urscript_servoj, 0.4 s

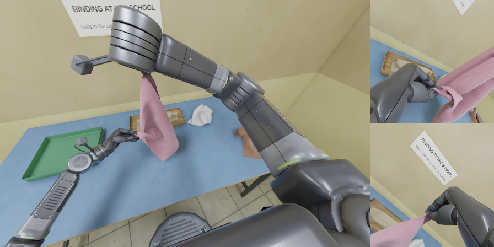R joints 88 11 -58 110 26 -113 56, 492 -9 481, 47 -14 -87, 88 11 46, 0, tips 14 43 125, 23 49 125, 4 50 125, -12 47 122, -28 50 110. L joints 17 37 -27 100 96 -30 27, 483 93 200, 0 -98 -21, -100 0 0, 0, tips 13 -41 125, 21 -52 126, 3 -51 126, -12 -47 121, -28 -49 109. Torso joints 371. Base. Camera 70 -20 664, 66 -19 -73, -27 -96 0
servoj([1.5431, 0.1945, -1.0209, 1.9141, 0.4523, -1.9713, 0.9713]) # right
rq_move(255) # right
set_thumb([0.014, 0.043, 0.125]) # right
set_index([0.023, 0.049, 0.125]) # right
set_middle([0.004, 0.050, 0.125]) # right
set_ring([-0.012, 0.047, 0.122]) # right
set_little([-0.028, 0.050, 0.110]) # right
servoj([0.2948, 0.6521, -0.4692, 1.7526, 1.6744, -0.5213, 0.4753]) # left
rq_move(255) # left
set_thumb([0.013, -0.041, 0.125]) # left
set_index([0.021, -0.052, 0.126]) # left
set_middle([0.003, -0.051, 0.126]) # left
set_ring([-0.012, -0.047, 0.121]) # left
set_little([-0.028, -0.049, 0.109]) # left
set_torso([0.371])
set_base([0.000, 0.000, 0.0000])

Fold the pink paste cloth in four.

servoj([1.5430, 0.1942, -1.0201, 1.9149, 0.4523, -1.9726, 0.9711]) # right
set_thumb([0.017, 0.060, 0.119]) # right
set_index([0.020, 0.040, 0.121]) # right
set_middle([0.004, 0.046, 0.123]) # right
set_little([-0.028, 0.049, 0.110]) # right
servoj([0.2838, 0.6519, -0.4555, 1.7459, 1.6989, -0.5301, 0.4488]) # left
rq_move(254) # left
set_thumb([0.016, -0.052, 0.121]) # left
set_index([0.021, -0.046, 0.124]) # left
set_middle([0.004, -0.050, 0.125]) # left
set_ring([-0.013, -0.052, 0.122]) # left
set_little([-0.029, -0.053, 0.110]) # left
set_base([0.000, 0.000, -0.0002])
